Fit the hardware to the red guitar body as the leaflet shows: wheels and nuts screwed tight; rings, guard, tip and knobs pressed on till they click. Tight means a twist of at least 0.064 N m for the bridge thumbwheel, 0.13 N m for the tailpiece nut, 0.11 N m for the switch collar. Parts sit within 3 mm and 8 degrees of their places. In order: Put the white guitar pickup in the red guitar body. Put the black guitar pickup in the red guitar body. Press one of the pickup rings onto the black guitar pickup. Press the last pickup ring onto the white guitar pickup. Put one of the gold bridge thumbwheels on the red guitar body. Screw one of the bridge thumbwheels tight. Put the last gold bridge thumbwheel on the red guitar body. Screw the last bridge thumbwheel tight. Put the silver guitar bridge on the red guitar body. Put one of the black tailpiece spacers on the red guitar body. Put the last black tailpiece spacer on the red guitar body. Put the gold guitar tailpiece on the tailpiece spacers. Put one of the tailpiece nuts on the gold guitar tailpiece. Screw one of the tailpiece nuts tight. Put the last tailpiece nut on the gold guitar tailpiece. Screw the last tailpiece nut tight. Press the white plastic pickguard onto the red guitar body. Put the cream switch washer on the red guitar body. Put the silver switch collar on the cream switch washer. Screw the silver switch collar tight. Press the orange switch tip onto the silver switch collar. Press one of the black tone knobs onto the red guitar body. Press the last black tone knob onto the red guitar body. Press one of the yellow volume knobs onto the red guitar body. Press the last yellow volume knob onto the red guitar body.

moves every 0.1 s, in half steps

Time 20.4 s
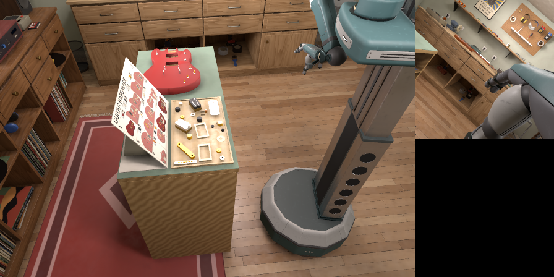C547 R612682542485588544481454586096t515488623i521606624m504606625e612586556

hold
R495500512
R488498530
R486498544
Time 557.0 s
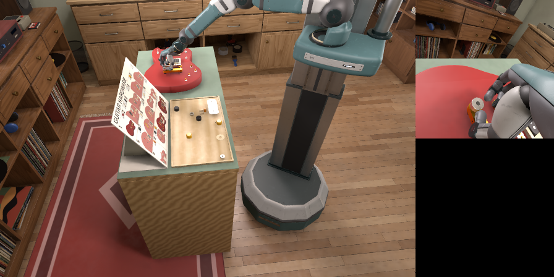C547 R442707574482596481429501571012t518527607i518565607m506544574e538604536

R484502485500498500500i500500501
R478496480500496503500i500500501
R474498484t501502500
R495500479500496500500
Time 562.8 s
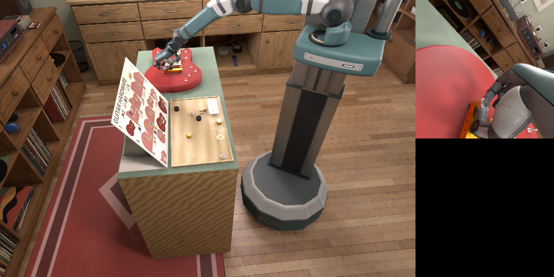C547 R441707573503598521401500513005t518532606i519560607m507544572e537607533

R500498500499502501500t502516492i503485492m500500497
R500498500489516503500m500500497
R500498500476532505500m500500497
R501500501471542508500m500500497
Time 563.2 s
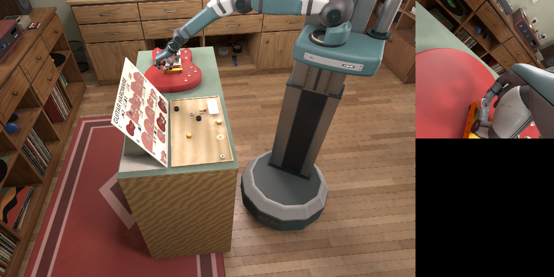C547 R442707573503599513403500524004t516533606i518560607m507544568e537607533

R503500503469544510500
R503498503471544514500m500500497
R504500504472544515500
R505500507472544518500
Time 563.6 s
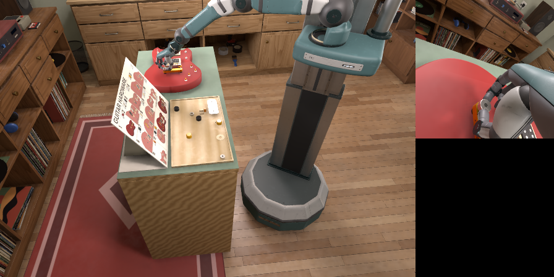C547 R441707572496600494413499549004t515533606i518560607m507544565e538606534

R506500505474542519500m500501498
R501500499475540521500
R500498497478534521500
R500498497488520513500
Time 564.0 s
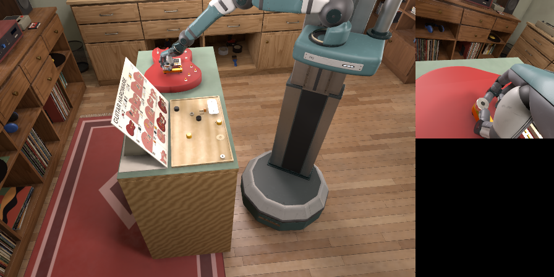C547 R442708572476595478433500574002t514535605i518559607m507545563e538603536

hold
R497498497500502503500
Rt508513493
R497498497
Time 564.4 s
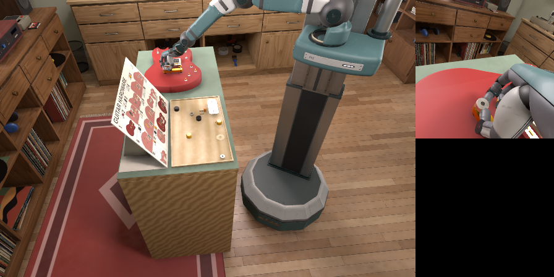C547 R442708572473594477436501577002t513535605i518559608m507545563e538603536

Rt506510496i502489494
Rt502503498i501496498
Rt500499500i500501500
Rt500497500i500503500
R500498500t500494500i499505500
Rt503492501i499507499m500499505
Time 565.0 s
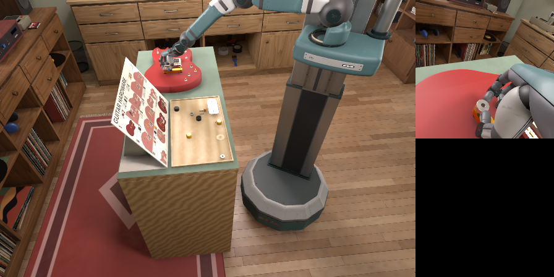C547 R441707572473594477436500577007t511532606i518563608m507545563e538603536

Rt505491502i499505500m500499506
Rt507492501i500502500m500500506
R504502493t508493499m500500506
Rt508493499m500500505
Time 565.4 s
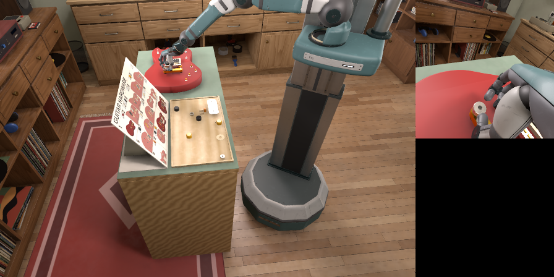C547 R441707573473594477436500577012t513528608i517567608m507544570e538603536

R502502491501496499500t509494498
R501502487514478488500t509495498m500500502
R498500487526458478500t509496497
R495498487534444475500t508497497
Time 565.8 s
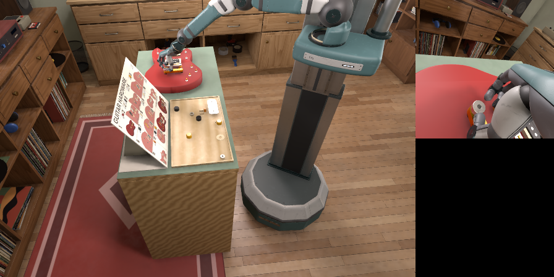C547 R442708574489598485422501563015t519525606i518566608m507544574e538605536

R494496489539440476500
R495494490536444482500t504499499
R497496494531454487500t501501499
R500502500518474492500t496504501
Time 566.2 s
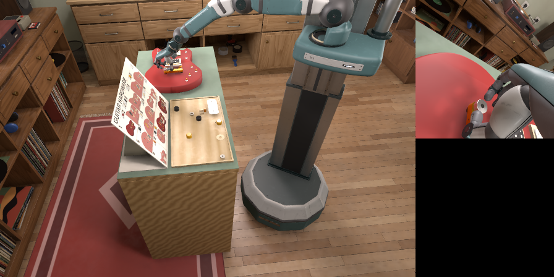C547 R442707573502600507405500531016t523524605i518566608m507544574e537607534

R500502500507490498500t495504501
Rt495503501
Rt497502501
hold
hold
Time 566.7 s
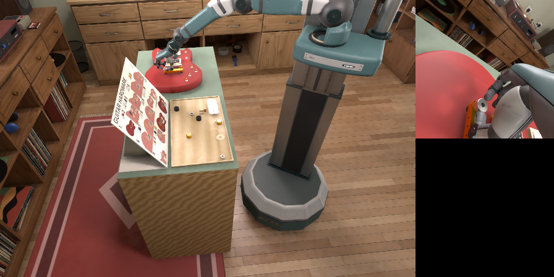C547 R442707573502600508405500530013t517527607i518566608m507544574e537607534

Rt500499500i501495500
Ri500495500
Ri500495500
Ri500495500
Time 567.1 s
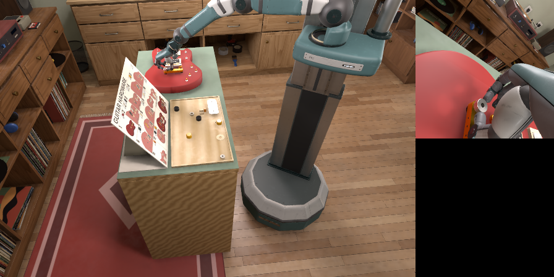C547 R442707573502600508405500530012t517526607i518561608m507544574e537607534

Ri501495500
Ri501495500
Ri501495500
Ri500499500
Rt500506498i500496497m500500499
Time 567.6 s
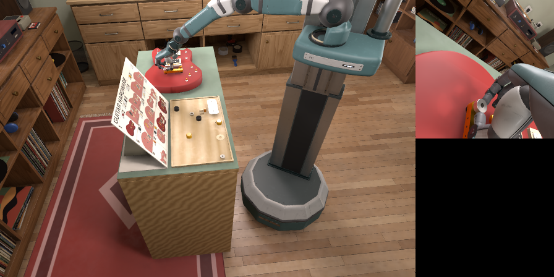C547 R442707573502600508405500530009t517526607i519556608m507544574e537607534

R501500499t500510497i501493495m500500497
Rt501510496i502491494
Rt501508496m500500497
Rt501509495i502489493m500500497
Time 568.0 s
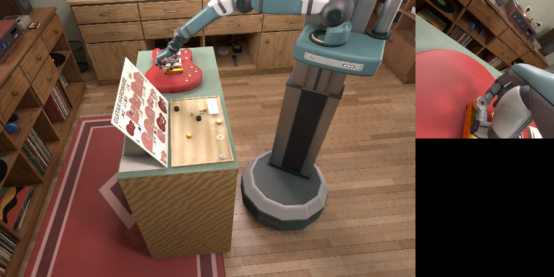C547 R442707573502600508405500530003t517532606i519556607m507544570e537607534

R494498497t501510495i502488493m500500497
R496498496493508502500t502510494i501486491m500500497
R501498493483526506500t503509495m500500497
R503496494475538512500t505512494i501486492m500500497
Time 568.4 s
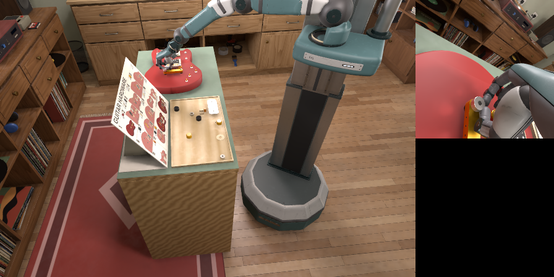C547 R442708573500600500409500541000t515537604i520551605m507544567e538607534

R501496499472544515500t505512495i502486493m500500497
R503496500472546518500t504513494i502486492m500500497
R503496500473546521500t504515493i503487491m500501498
R503496500474542522500i503488491
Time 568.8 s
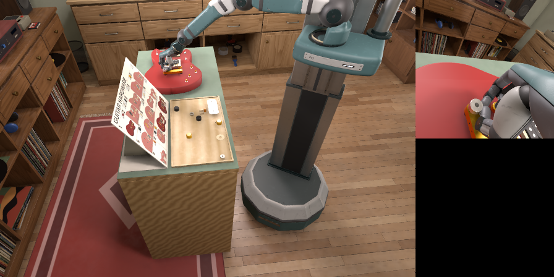C547 R442708572484597482426500567000t515538605i520548606m507545563e538605535

R500496500477540525500t504516492i503486489m500501499
R500496500481530521500t505516491
R499496501491516510500i504485488
Rt505516490
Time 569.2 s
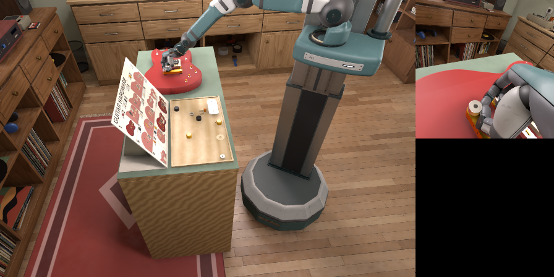C547 R442708572470592476439501579000t515540605i520548607m507545563e538603536

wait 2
Rt505513492i503488489m500500501
Rt504504497i501500496m500498503
Rt503493499i498515501m500498506
Rt502488501i498516500m499499510
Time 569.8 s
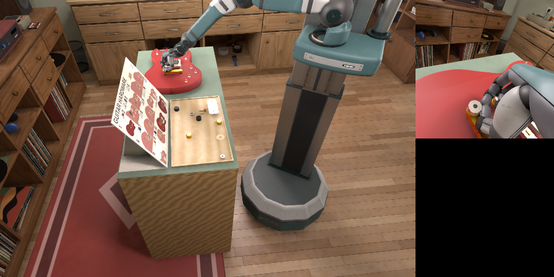C547 R442708572470592476439501579000t515538605i519555607m507543567e538603536

Rt502487503i498516501m499500509
Rt503488503i499509500
R504496493t504488502i499504500
R502496491t504488501
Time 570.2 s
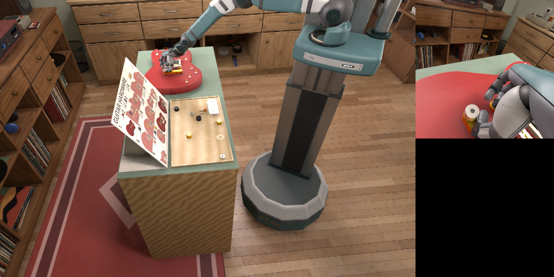C547 R441708573470592476439501579010t515530606i517567608m506543574e538603536

Rt505488501
Rt505490501
R497500497501500501500
Rt506497500
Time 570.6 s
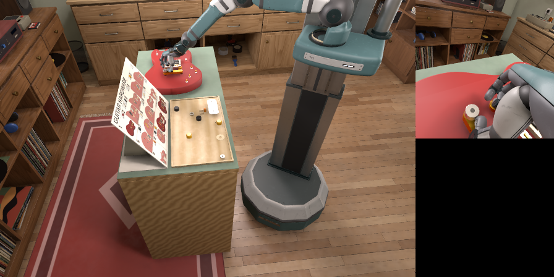C547 R442707572469592476439500579018t515522605i517567608m506543574e538602536

R497494497t507499500
R497482497t507500500
R499470499t507501500
R497466503t506503500
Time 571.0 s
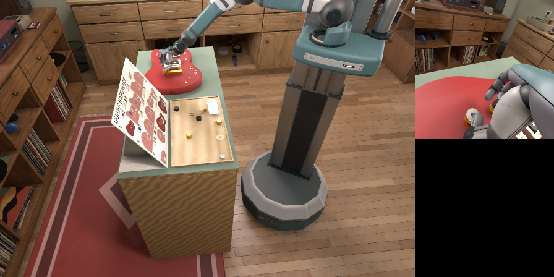C547 R441703571469592476438500579018t521522605i517567608m506543574e538599535

R503480506t499504500
Rt496504500
Rt496503501
hold
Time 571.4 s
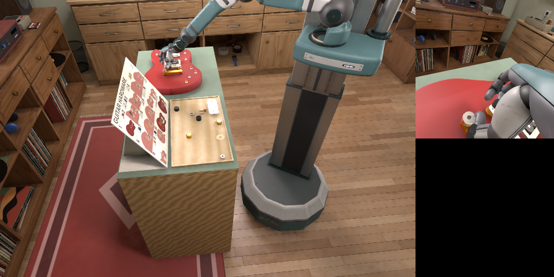C547 R442701572469592476439500579014t518526606i517567608m506543574e539597535

Rt499501501
R501502493
R499504480500498500500
R500510473500496500500
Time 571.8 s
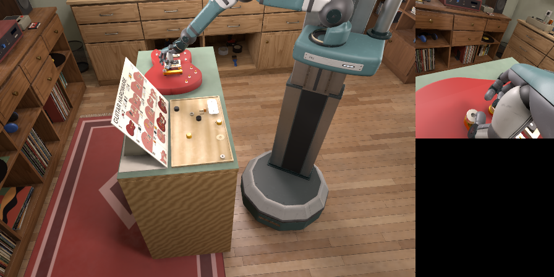C547 R441702570469592476438500578014t518527607i517567608m506543574e538597535

R499516477
R501522484500498500500
R500524492
R500520497
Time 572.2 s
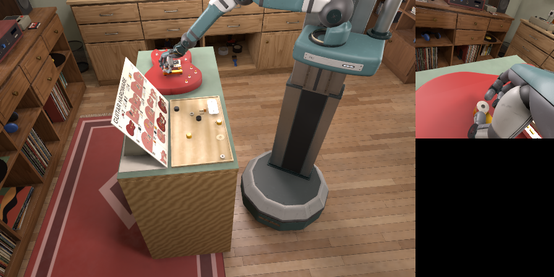C547 R442707567470592476437500578014t518527607i517567608m506543574e538599534

hold
R500502500
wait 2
Rt500501499i500498499m500500499
Rt500504499i501496499m500500498
Rt500501500i500499500m501500500
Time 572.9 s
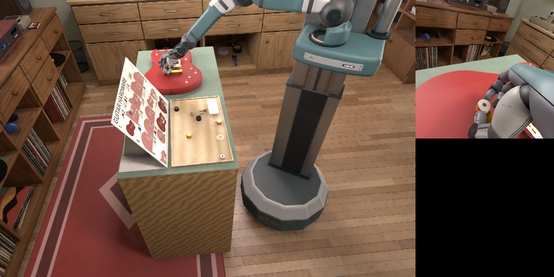C547 R441707567470592476437500578012t518528606i518566607m506543573e537600534

R501500501m500500501
R500500500507490493500
R499498501519470479500t500499500
R496498502531452472500
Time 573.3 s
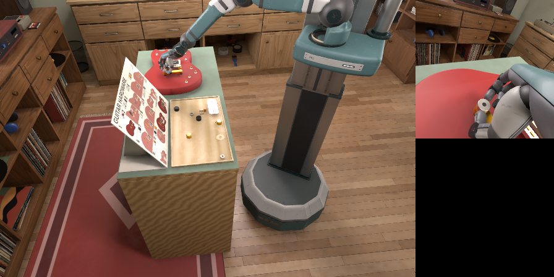C547 R442707567478595479430500572012t518528606i517566607m506543574e537601534

R497498500538442470500
R497498500537442474500
R499498499533450482500
R499500499524464489500
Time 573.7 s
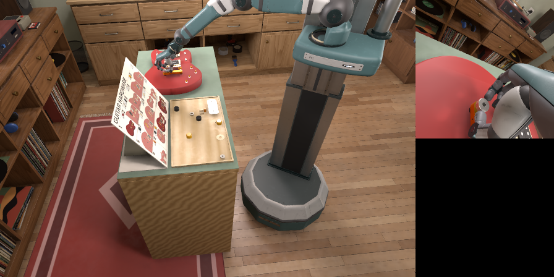C547 R442707568500600500408500539012t518528606i517566607m506543574e537604533

hold
hold
R500500500500500500500
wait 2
R501498499t500505500i500495500
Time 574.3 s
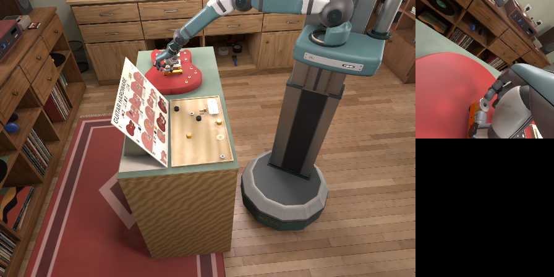C547 R442707568502600505405500532012t518528606i517566607m506543574e537605532

hold
Ri501495500
Rt500498500i501495500
Rt500503498i501495498m500500499
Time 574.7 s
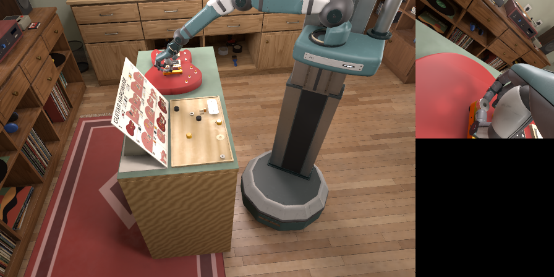C547 R442707568502600505405500532007t517530607i518561608m506543574e537604532

Rt501510495i502490494m500500497
Rt502517492i503486491
R500500500t502515492m500500497
Rt502516492i501484491m500500497
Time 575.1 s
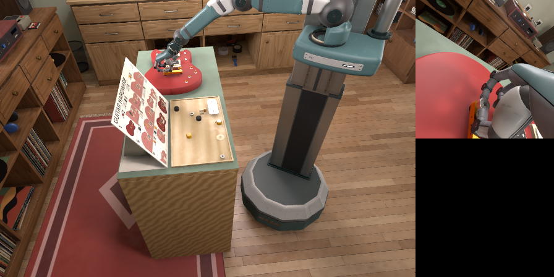C547 R442707568502600505405500532003t517533605i525559607m506543571e537604532

Rt502514493i497487493m500500497
Rt503516492i498486492m500500497
Ri500485492m500500497
R500498503496506502500m500500497
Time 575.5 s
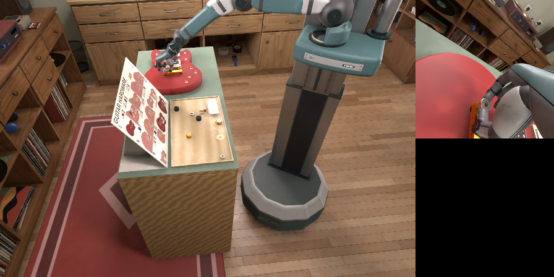C547 R442707568502600505405500532004t516533606i519560607m506543567e537604532

R502498504487518505500m500500497
R502500504482528508500
R502500504481528509500i501485491m500501498
R502500504486522506500
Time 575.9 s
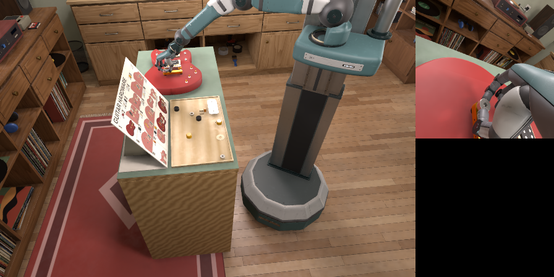C547 R442707568496600494412500548004t516533606i519560607m506544564e537604533

hold
hold
hold
R502500504490516507500
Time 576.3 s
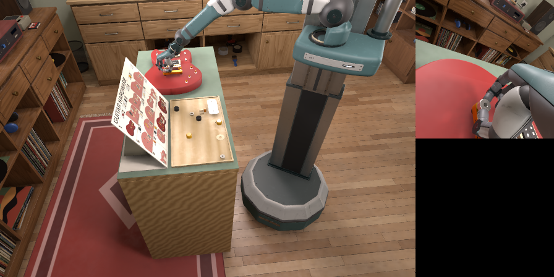C547 R442707567496600492413500550004t516533606i518560607m506544563e537603533

R503500506481530512500
R504500504477538516500
R504500504477538519500
R503498503478534521500
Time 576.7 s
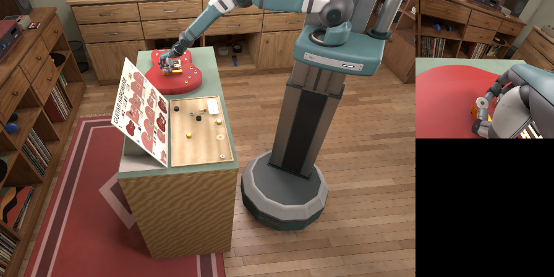C547 R442708568479596479429500571003t516534606i518558607m506544563e537601534

R500496497482528519500t505517491i503486492m500501499
R498498496488518513500
R497498497
hold
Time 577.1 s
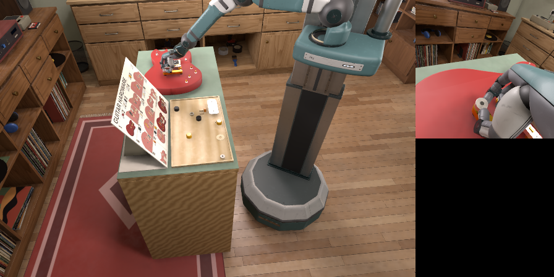C547 R442707568472593476436501577002t515535606i518559608m506545563e538600534

hold
R497498497499502504500t504508496i502492496
Rt499500500i500499500
R497498497t500498501i500502500
Rt500496500i499504499
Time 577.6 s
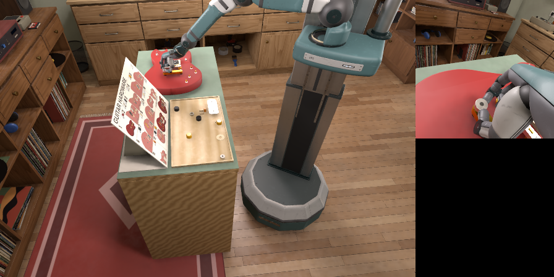C547 R442707568471593476436500577004t514533607i518559609m506545563e538600534

Rt501494500i499508499m500499503
Rt501492501m500499506
Rt503493500i500504500
Rt504494499m500500506
